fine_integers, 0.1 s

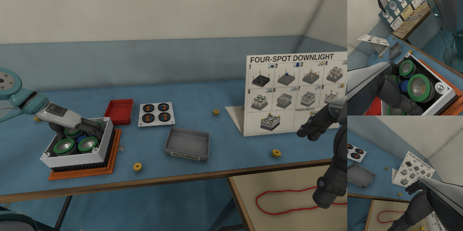R 399 -92 250, 0 0 -100, 100 0 0, 96, tips 15 -12 123, 21 106 124, 4 106 125. L 321 452 72, -1 7 -100, -55 84 6, 96, tips 19 5 123, 21 -127 109, 4 -122 115. Base. Camera 201 39 438, 67 35 -66, 46 -89 0
39938,-9242,25029,-22216,-22213,4,9600,1504,-1193,12310,2121,10563,12425,404,10616,12530,32133,45158,7225,-8916,29964,1099,9600,1943,484,12304,2125,-12716,10898,441,-12182,11483,0,0,0

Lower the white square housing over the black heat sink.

39917,-9258,25038,-22216,-22214,0,9600,1501,-1189,12311,2123,10560,12426,403,10614,12531,32070,45069,6856,-8962,29934,1091,9600,3251,5684,7804,2169,-14502,9280,-62,-15479,8784,-6,14,-1
